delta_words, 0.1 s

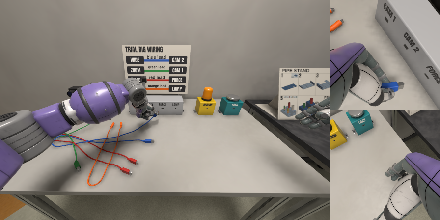R 347 149 213, -66 75 5, 62 50 60, 96, tips 15 -12 123, 21 106 124, 4 106 125, -13 107 122. L -55 324 482, 67 65 35, 74 -58 -34, 2, tips 17 -35 124, 17 -58 126, 7 -45 62, -10 -43 56. Base. Camera 391, 0 52 85, 100 0 0

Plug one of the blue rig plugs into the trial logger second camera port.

R right 0i500500500r500500500 L left 13 up 3 away 10 tipnear 5 ccw 7 tipright 10 close 2t502490497i501511496m500500500r500500500
